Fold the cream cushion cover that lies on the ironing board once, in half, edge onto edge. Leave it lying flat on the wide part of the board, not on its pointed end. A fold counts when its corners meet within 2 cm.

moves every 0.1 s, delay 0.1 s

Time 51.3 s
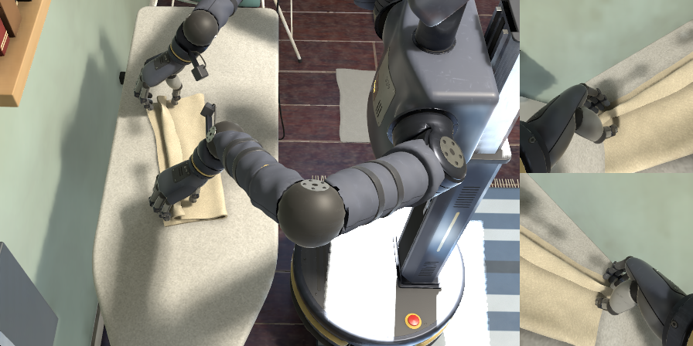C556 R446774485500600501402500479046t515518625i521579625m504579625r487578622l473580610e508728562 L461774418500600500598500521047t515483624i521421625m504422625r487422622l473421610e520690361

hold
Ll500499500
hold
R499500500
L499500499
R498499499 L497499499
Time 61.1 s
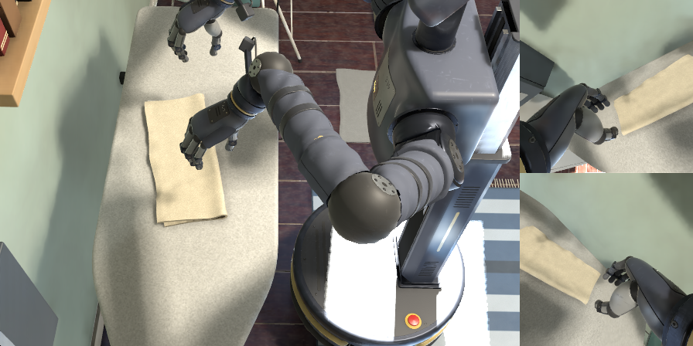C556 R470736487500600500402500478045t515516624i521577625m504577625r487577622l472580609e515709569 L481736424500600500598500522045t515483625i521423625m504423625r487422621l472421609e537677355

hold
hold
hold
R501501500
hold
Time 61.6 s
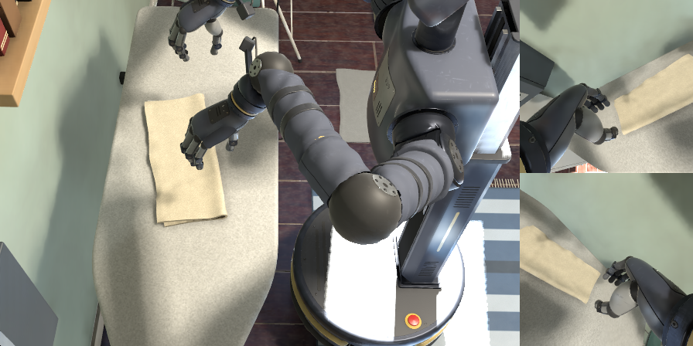C556 R470736487500600500402500478045t515516624i521577625m504577625r487577622l472580609e515709569 L481736423500600500598500522045t515483625i521423625m504423625r487422621l472421609e537677355

hold
hold
hold
hold
hold
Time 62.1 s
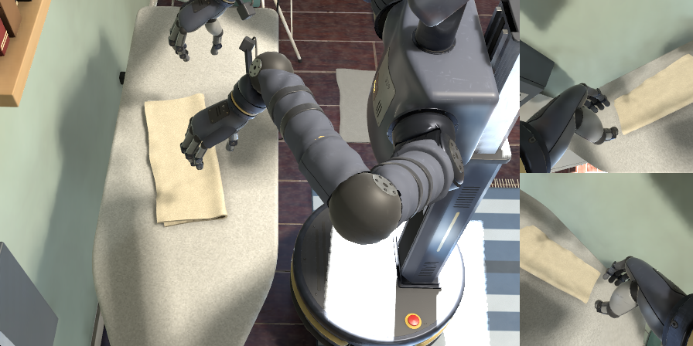C556 R470736487500600500402500478045t515516624i521577625m504577625r487577622l472580609e515709569 L481736424500600500598500522045t515483625i521423625m504423625r487422621l472421609e537677355

hold
hold
hold
hold
hold
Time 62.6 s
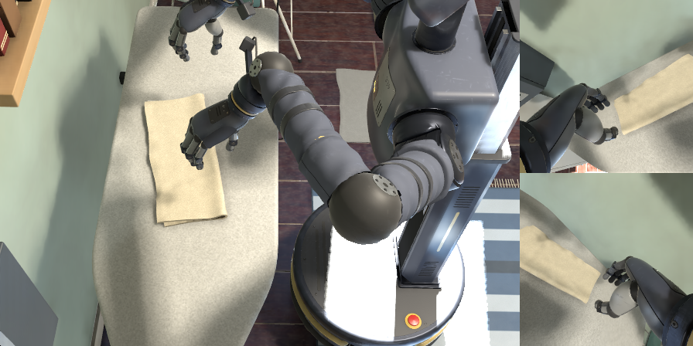C556 R470736487500600500402500478045t515516624i521577625m504577625r487577622l472580609e515709569 L481736424500600500598500522045t515483625i521423625m504423625r487422621l472421609e537677355

done
